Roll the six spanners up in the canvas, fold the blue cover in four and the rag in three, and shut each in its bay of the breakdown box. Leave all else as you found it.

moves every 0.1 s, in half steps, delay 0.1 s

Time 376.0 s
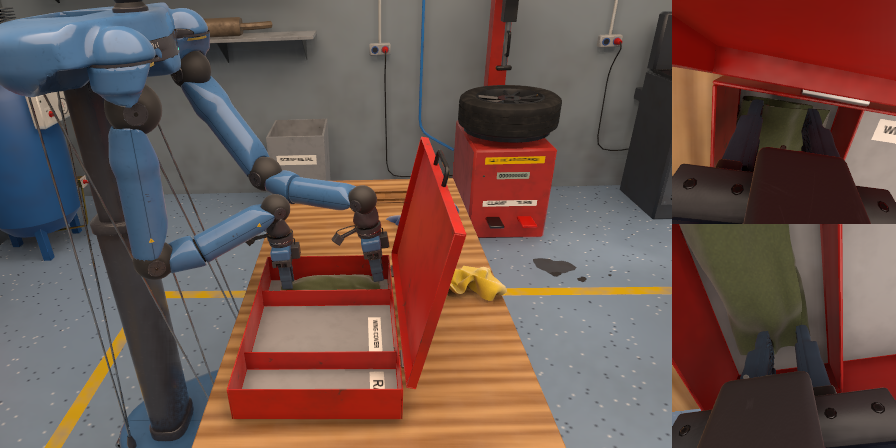C528 R459700546507600501498501400024e383658515 L521698550516599498497499400040e444636594

R508496494
hold
hold
hold
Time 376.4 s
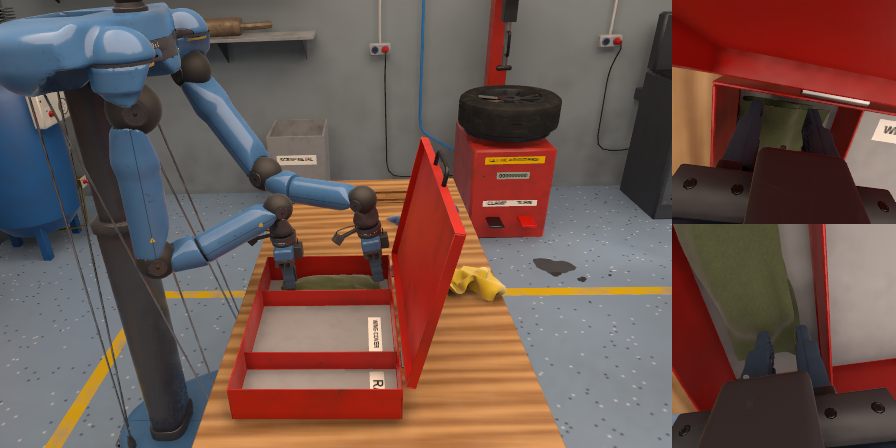C528 R461699545508600501498501400024e384658516 L521698550516599498497499400040e444636594

L496504478501500502478
L491508456
L492512453500500503500
L493516462
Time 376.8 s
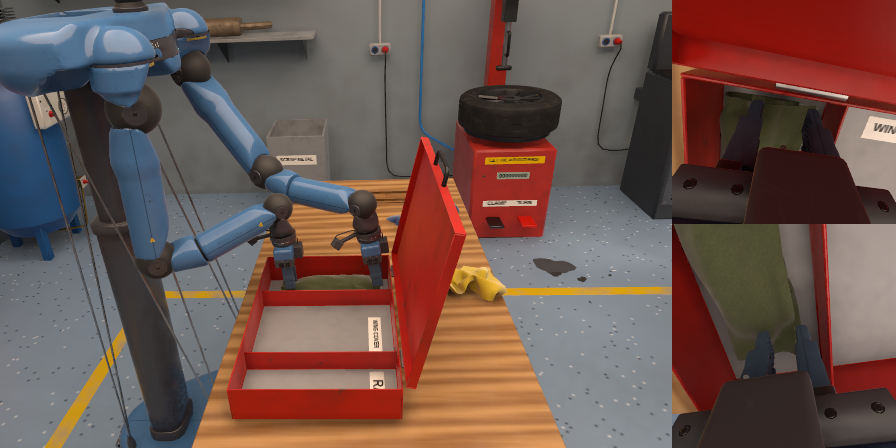C528 R461699545508600500498501400024e384658516 L520700543515599499497499400028e446632589

L497518480500500503500
L498518494
L499514498500500503500
L498512501
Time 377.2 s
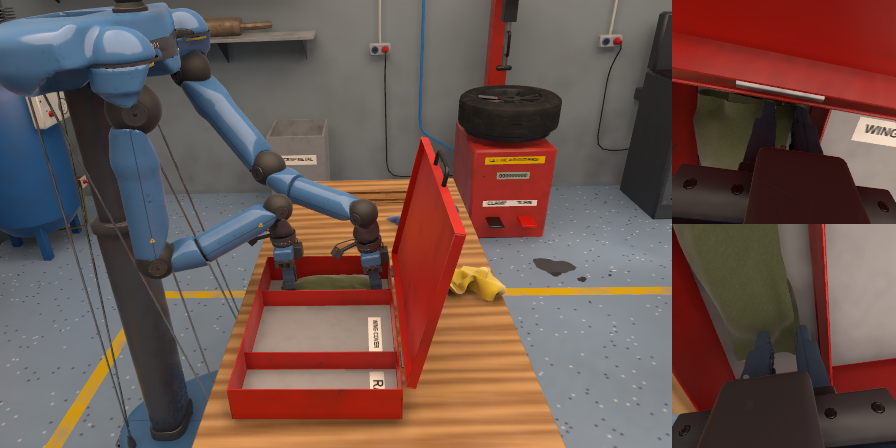C528 R461699545508600500498501400024e384658516 L519704540513599499497500400018e447629587

hold
L500502500
hold
hold
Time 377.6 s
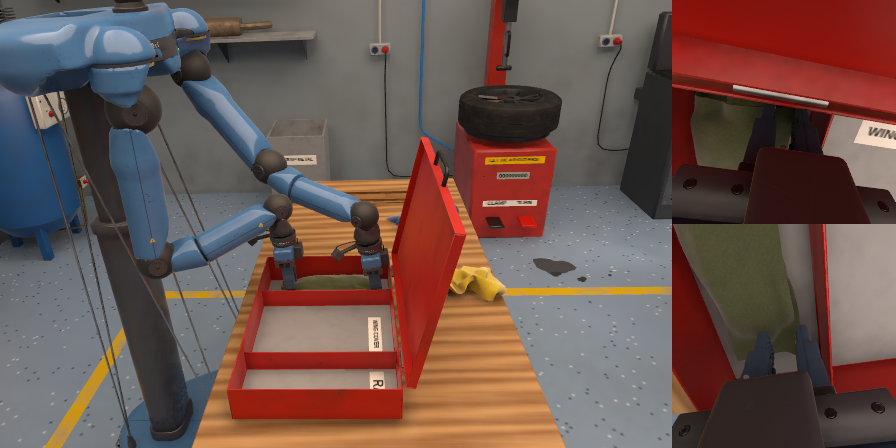C528 R461699545508600500498501400024e384658516 L519705540513599499497499400018e448628586

L497496500500500500504
L496494498
L498494497
L499494496
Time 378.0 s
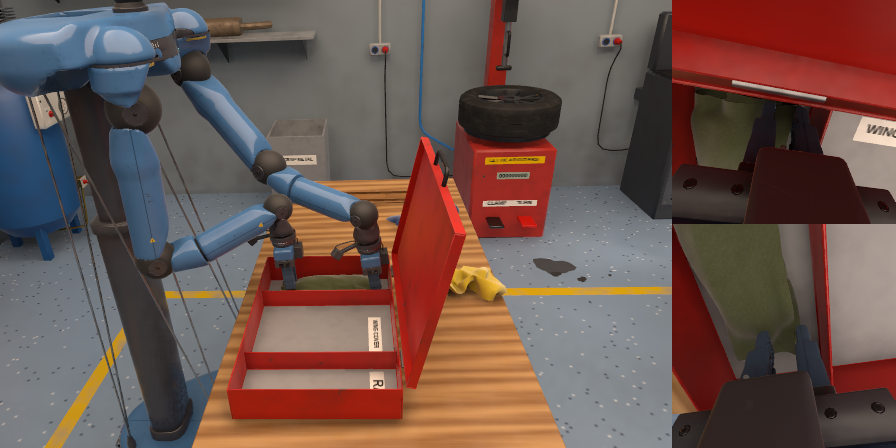C528 R461699545508600500498501400024e384658516 L519704540513599499497499400022e448628586

L500500497
L500508500
L500512500
L499512498
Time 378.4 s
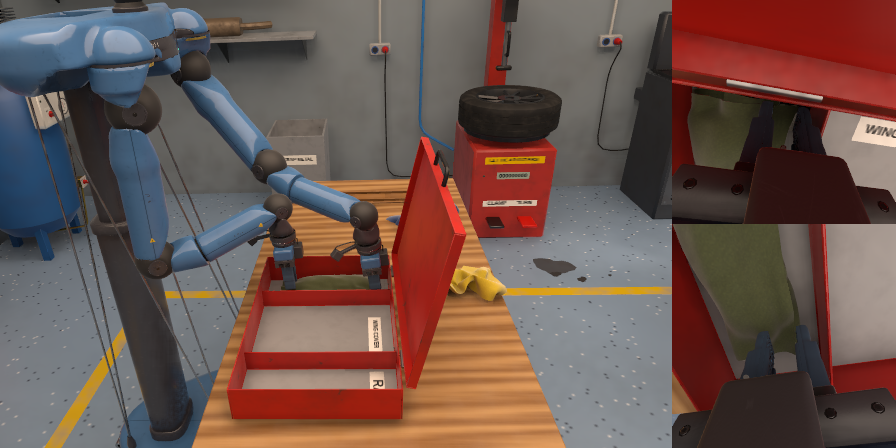C528 R461699545508600500498501400024e384658516 L519705539513599499497499400022e448628586

L497512500
L498512501
L498510501
L498506501
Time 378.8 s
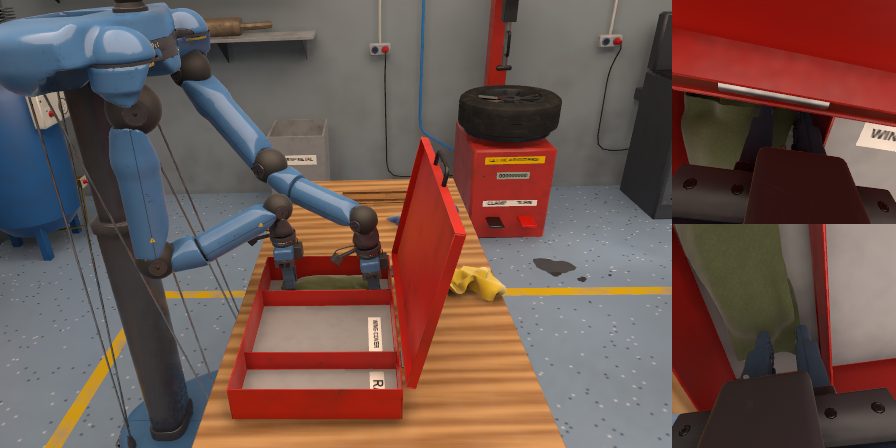C528 R461699545508600500498501400024e384658516 L519708539513599499497499400022e449627585

L498506501
hold
L498504501
R500500500
L498504501500500500495
L499504498
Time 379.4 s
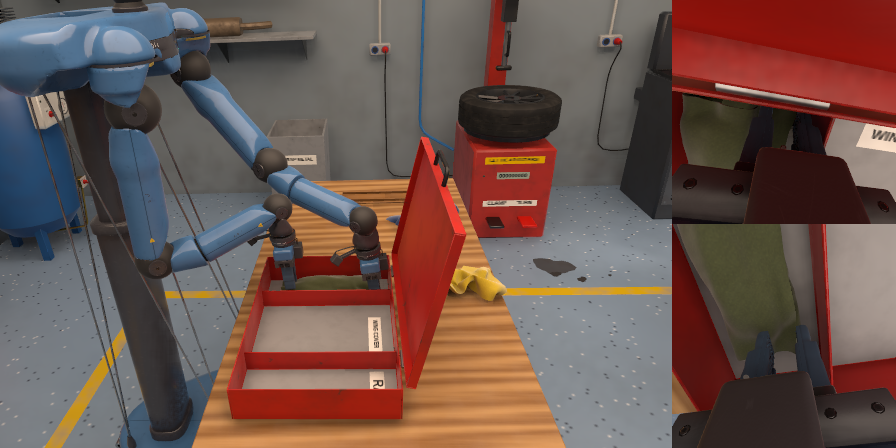C528 R461699545508600500498501400024e384658516 L518708539513599499497500400022e449627585

L498504497
hold
L499504498500500500490
L500506500506500501500
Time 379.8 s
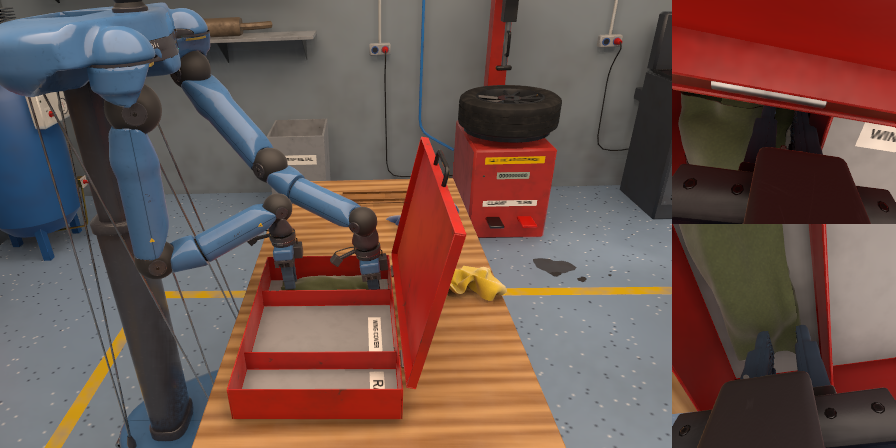C528 R461699545508600500498501400024e384658516 L518708539513599499497500400013e449626585

L500506503513500500497
L501506504512500499500
L501506504507500499497
L501506507
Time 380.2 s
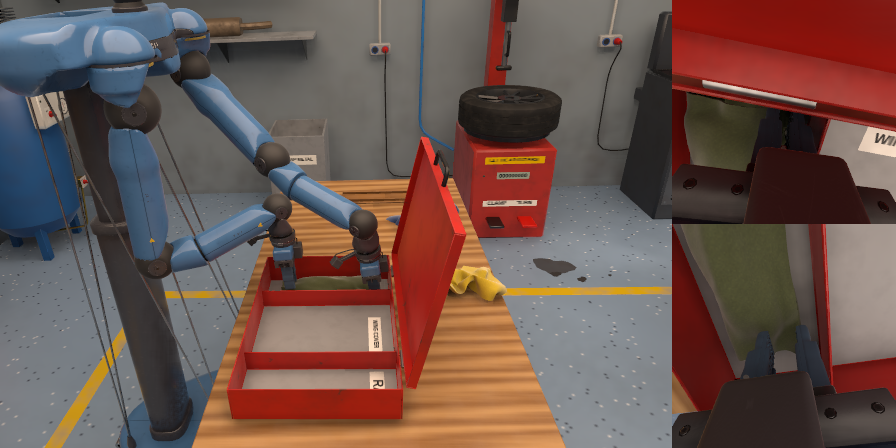C528 R461699545508600500498501400024e384658516 L519708539513599507497507400005e452620581

L499506508501500502495
L499506508
L499506508497498500500
L499506506494498499500
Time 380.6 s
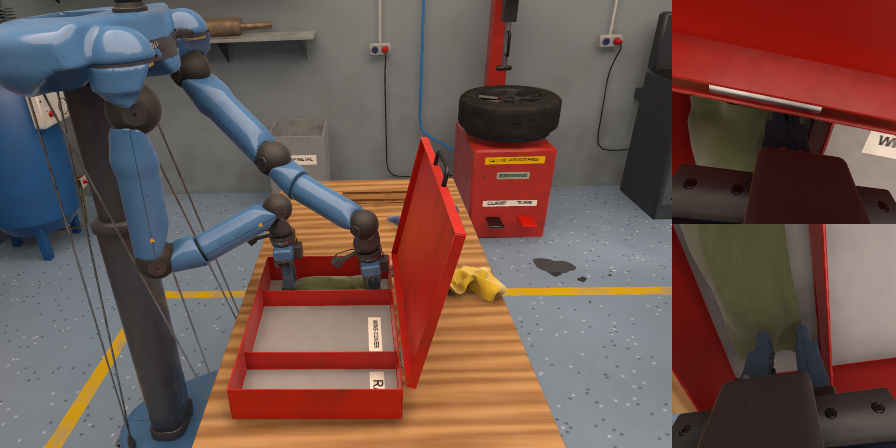C528 R461699545508600500498501400024e384658516 L519708540513599507497507400001e452620581

L498506504496500501500
hold
hold
hold
hold
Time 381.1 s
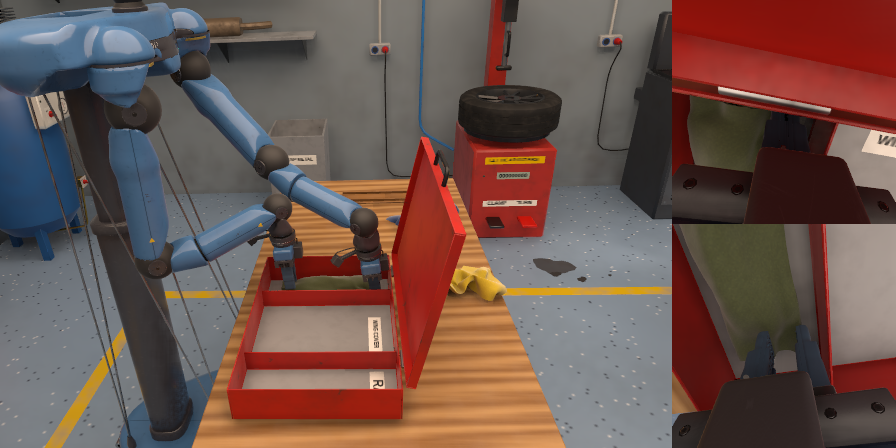C528 R461699545508600500498501400024e384658516 L519708540513599504497504400001e450624583

hold
R502496496504500495516 L498502504
R502490493507500489500 L498496504
R504486492509500485500 L500488503498500501500
R505484491512502483500 L501480504
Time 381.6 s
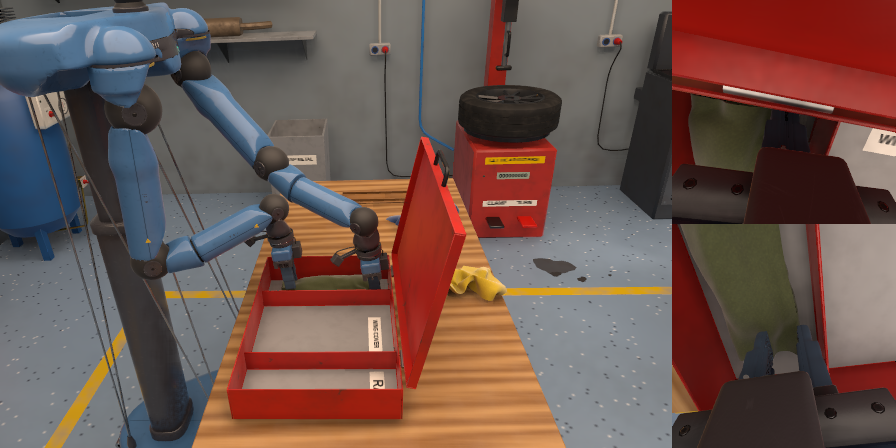C528 R461698544513599504498504400034e382657515 L519708541513599504497504400001e450625584

R507482492514502482500 L499474508498500501500
R509484495515502481500 L496472511498500504500
R512484499517504479500 L496466511496500505500
R516484501517504479500 L494460512496500505500
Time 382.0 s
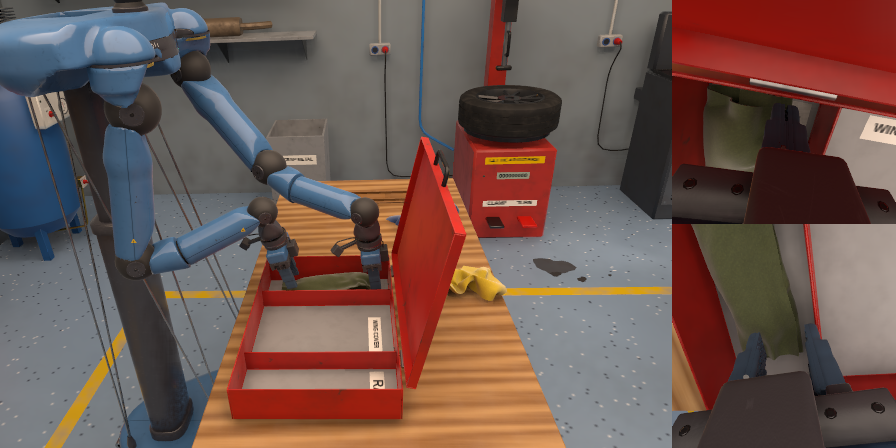C528 R464693542529594516497518402040e372656513 L518701543510599502497502400001e447629588

R517486499516504482500 L492458516498500507500
R517488499515504483500 L492458519496500508500
R514490499510502487500 L492464522495500509500
R510492500508502491500 L492470522495500509500
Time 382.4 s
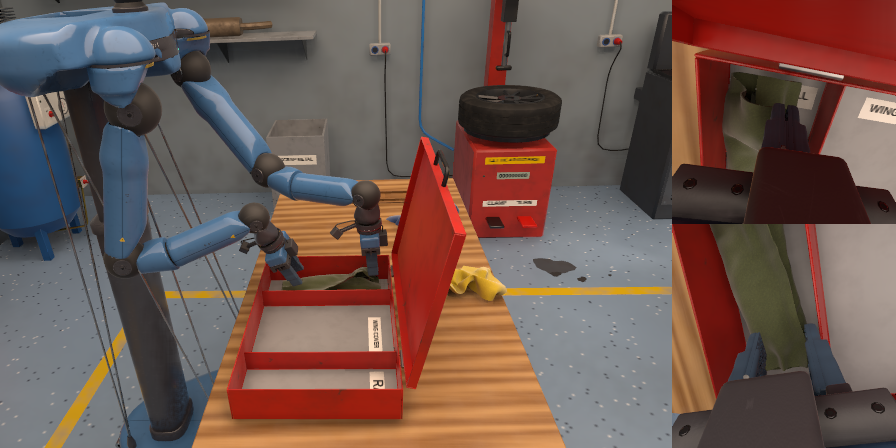C528 R467691542540588525498528404040e367655514 L517692546506600499497499400001e446632590

R506496501 L493478521496500508500
L494482518496500505500
L495486516496500505500
L497492515
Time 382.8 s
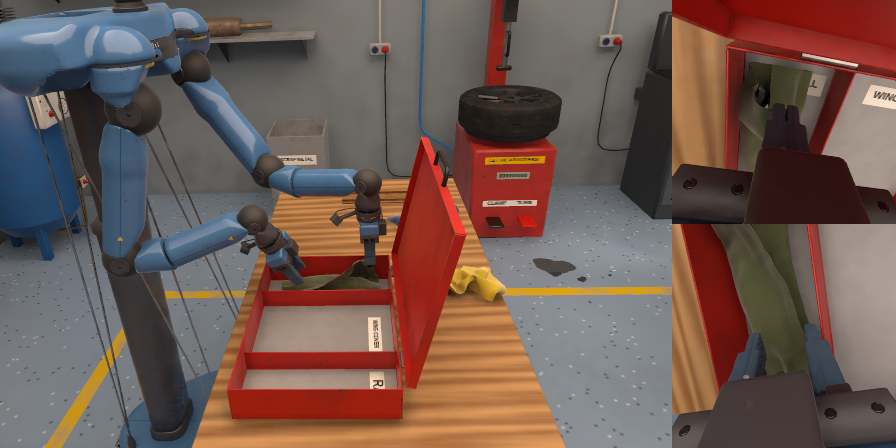C528 R468690542543586527498531405040e366654514 L515688550501600495497495400001e446634594

L498496507500500503500
hold
L500500500
hold
hold
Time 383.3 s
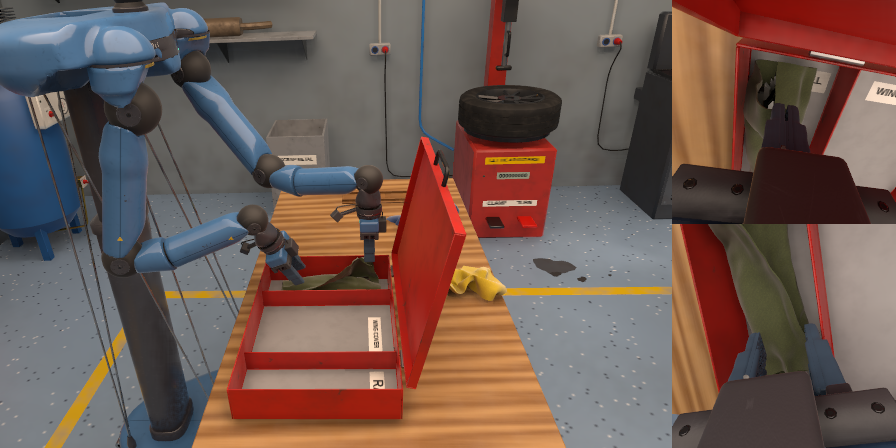C528 R468690542542586527498531405040e366654514 L515687552499600494497494400001e446634595

R512502496493500501460
R525506490484500502500
R536510487478498504500
R542512485474498505500
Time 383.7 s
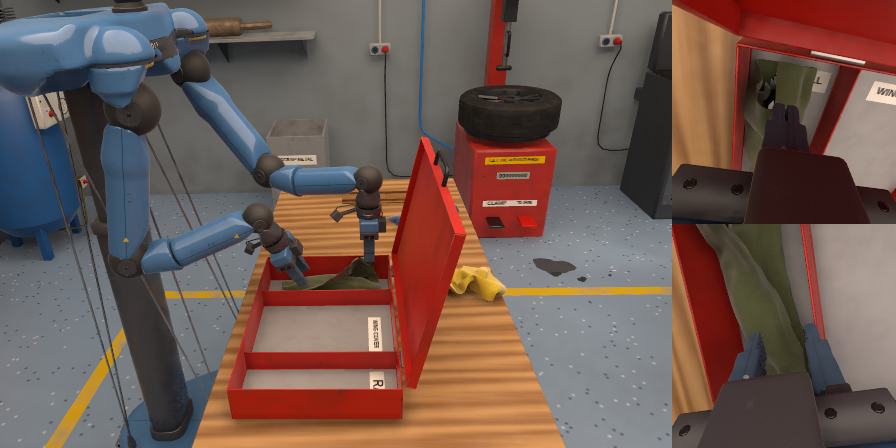C528 R473692540541590518498521402038e373656514 L515687552499600495497495400001e446634595

R546514487474500505500
R547518489475500507500
R547520492475500507500
R542520492476500506500
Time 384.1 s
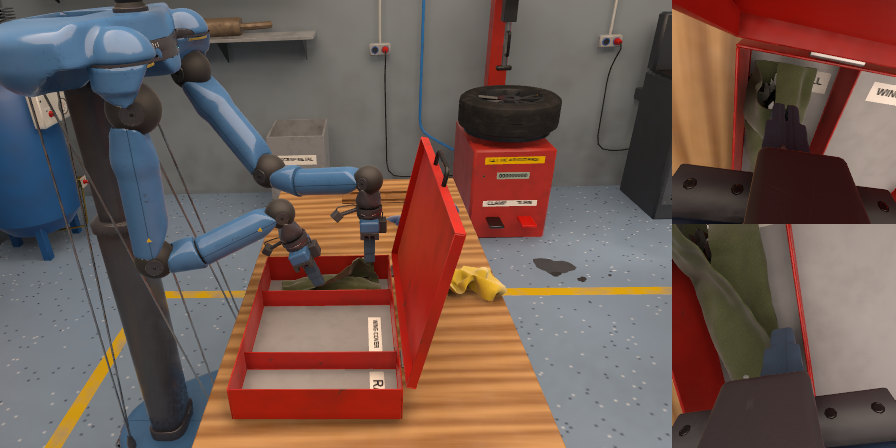C528 R482695538537593502498503400000e384658516 L515687552499600495497495400001e446634595

R529522495484500502500
R515526496491500502500
R506530498
R503530498499500498500
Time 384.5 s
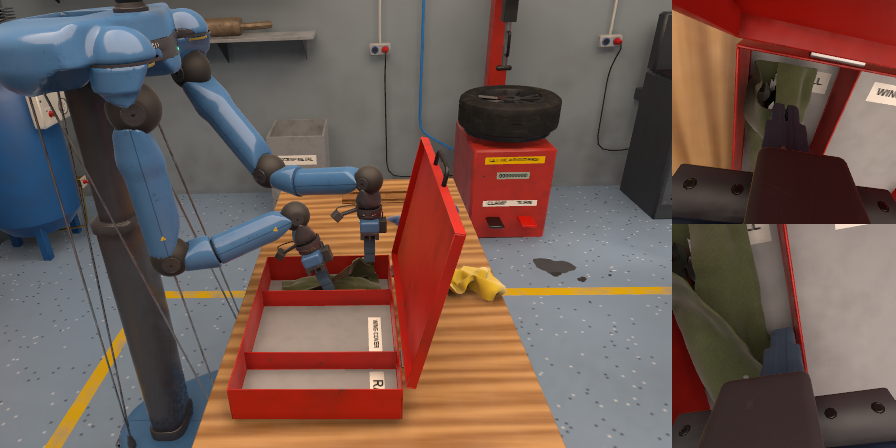C528 R488701537535594492498492400000e392658519 L515687552499600495497494400001e446634595

R499526498
R497520500
R500514500500500500500
R500508500
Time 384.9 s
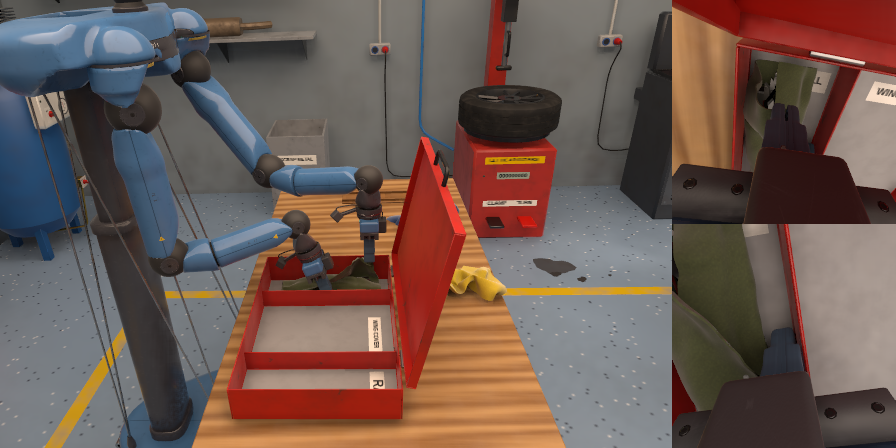C528 R488706537535593492498492400000e392658518 L515687552499600495497495400001e446634595

R501504502
R500504503
hold
hold
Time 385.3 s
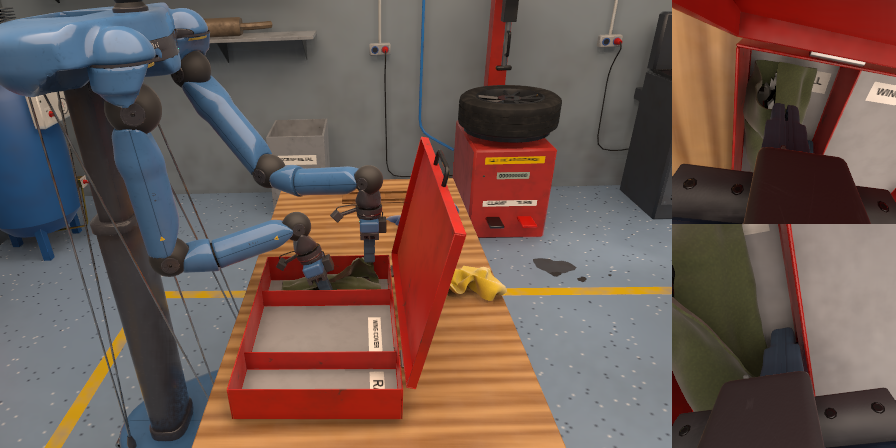C528 R488708537535593491498492400000e392658519 L515687552499600495497494400001e446634595

R501500504
R501500507503500500500
R501500512
R501498512504500499500
R500498513506500501500
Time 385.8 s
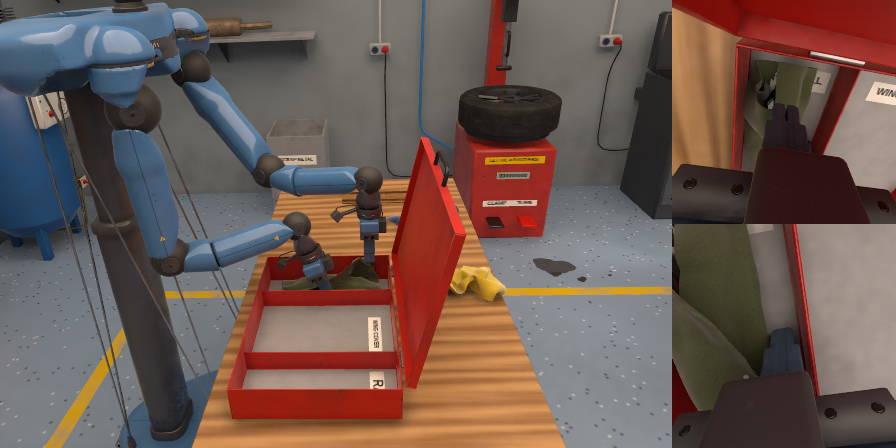C528 R488708538535593492498493400000e392658519 L515687552499600495497495400001e446634595

R498500514506500501500
R499500516504500499500
R499500516504500499500
R501500514
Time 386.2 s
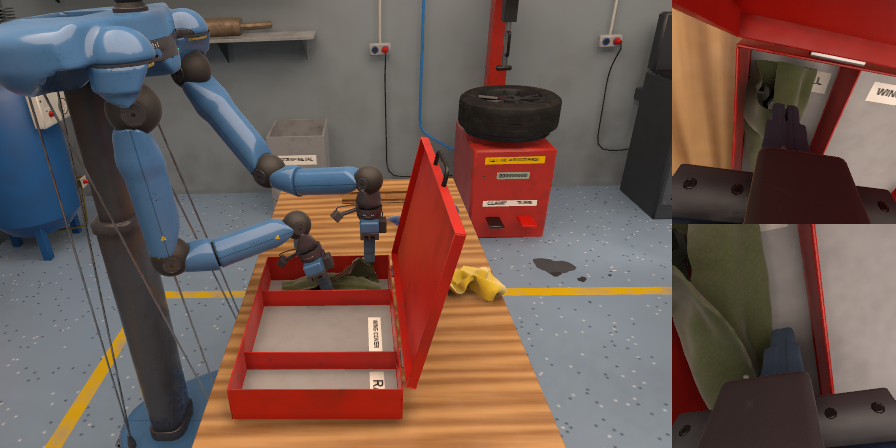C528 R488708541535594496498497400000e392658519 L515687552499600495497494400001e446634595

R501498514503500500500
R500500513503500500500
R500500513503500500500
R500500510
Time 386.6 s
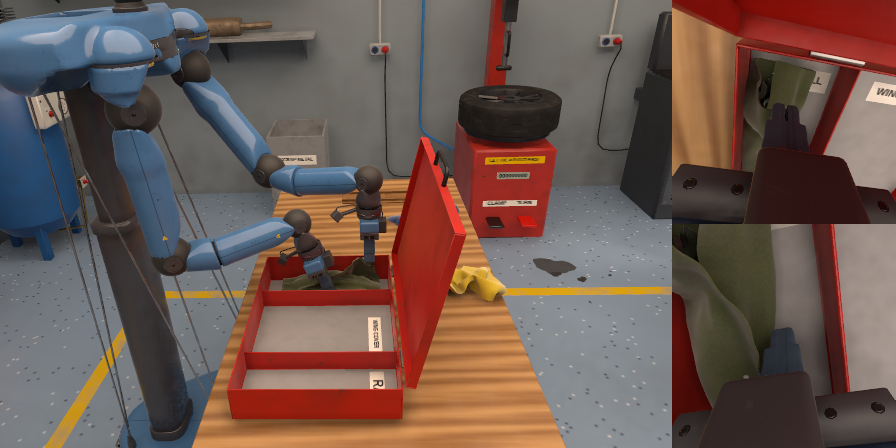C528 R488708545535594498498499400000e393658519 L515687552499600495497495400001e446634595

R501500507502500499500
hold
hold
hold
